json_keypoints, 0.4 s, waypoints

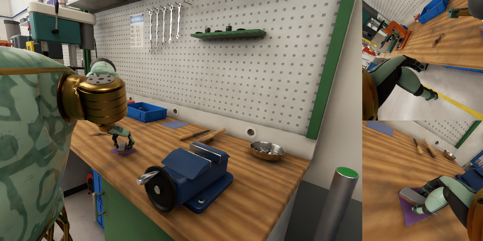R 481 -116 905, 27 3 -96, 13 -99 0, 33, tips 13 16 105, 18 61 105, 4 62 105. L 399 131 1021, 0 0 -100, -98 -18 0, 69, tips 12 1 105, 18 -80 105, 3 -80 106. Camera -299 -312 1254, 96 -6 -27, -4 -100 6
{"right": {"points": [448.0, -120.7, 1020.1, 477.6, -90.3, 904.7, 484.3, -142.7, 904.8], "thumb": [12.9, 15.7, 104.7], "index": [17.9, 60.6, 105.4], "middle": [3.5, 61.5, 105.4]}, "left": {"points": [399.1, 130.7, 1140.9, 355.0, 122.7, 1020.9, 442.7, 138.6, 1020.8], "thumb": [12.3, 1.5, 104.6], "index": [18.2, -80.5, 105.3], "middle": [2.9, -80.1, 105.5]}}

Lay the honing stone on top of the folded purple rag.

{"right": {"points": [448.1, -120.7, 1020.0, 477.0, -84.6, 904.7, 485.1, -148.5, 904.7], "thumb": [12.9, 10.0, 104.7], "index": [17.8, 67.6, 105.3], "middle": [3.6, 68.1, 105.3]}, "left": {"points": [399.3, 130.4, 1140.7, 355.2, 122.7, 1020.8, 442.9, 138.5, 1020.7], "thumb": [12.3, 1.4, 104.7], "index": [18.1, -80.6, 105.3], "middle": [3.0, -80.3, 105.5]}}
